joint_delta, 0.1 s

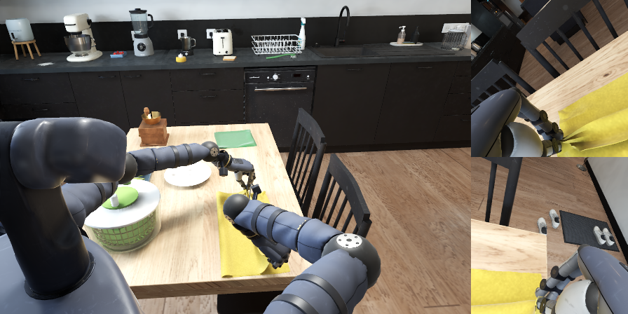R joints 89 7 -103 91 -115 101 -24, 534 -7 802, 15 15 -98, 38 -92 -8, 0, tips 15 37 124, 24 47 124, 6 46 124, -10 43 58, -22 41 52. L joints 80 36 -91 48 108 -34 -33, 764 284 799, 20 -3 -98, -83 52 -19, 0, tips 15 -38 125, 24 -49 125, 8 -51 126, -10 -43 56, -22 -41 51. Torso joints 577. Camera -8 -354 1488, 65 58 -49, 66 -75 -1

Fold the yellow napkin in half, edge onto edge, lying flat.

Rt500505498i498496498m500499499r500499499l500500500 L500500500500500500500501t502481493i497508497m498509495r500500500l501500500
